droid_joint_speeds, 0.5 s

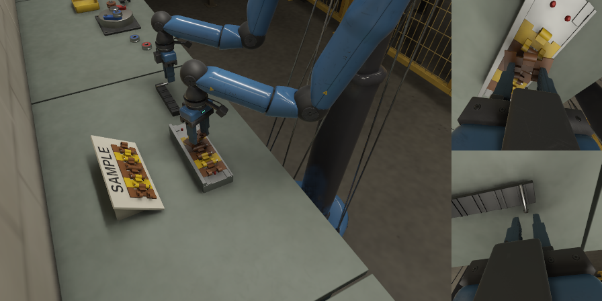R joints 31 6 94 0 -100 -36, 420 -416 53, -1 0 -100, 10 -100 -1, 24. L joints -34 10 94 0 -105 -27, 424 -17 82, 0 1 -100, -88 -48 0, 43. Torso joints 800. Base. Camera 622 731 797, -25 -65 -71, -93 36 0

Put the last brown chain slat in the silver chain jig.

[0.01, 0.01, -0.04, 0.00, 0.03, -0.01, 0.75, -0.24, 0.29, -0.45, 0.00, 0.16, -0.44, 0.65, 0.000, 0.000, 0.000, 0.000]
